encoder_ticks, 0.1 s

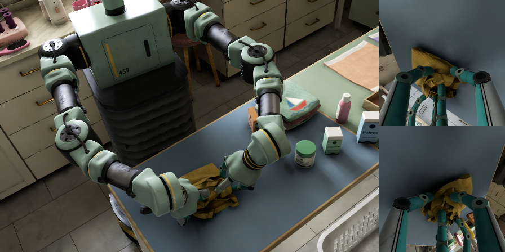R joints 85 10 -81 43 -113 123 36, 570 -44 868, -38 33 -86, -62 60 51, 39, tips 0 -28 147, 24 14 146, -23 14 146. L joints 89 13 -94 46 -98 116 44, 566 66 864, -38 -33 -86, 54 67 -50, 39, tips 0 28 147, 24 -14 147, -24 -14 147. Torso joints 277. Base. Camera 1124 -199 1704, -68 23 -70, 43 89 -12
3010,2158,1131,2537,758,3451,2462,39,0,-28,147,24,14,146,-23,14,146,3055,2198,979,2577,939,3363,2553,39,0,28,147,24,-14,147,-24,-14,147,277,0,0,2048

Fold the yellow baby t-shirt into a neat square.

3018,2155,1127,2555,737,3425,2491,40,0,-27,147,24,14,146,-23,13,146,3064,2198,979,2600,918,3328,2589,40,0,27,147,24,-14,147,-24,-14,147,277,0,0,2048
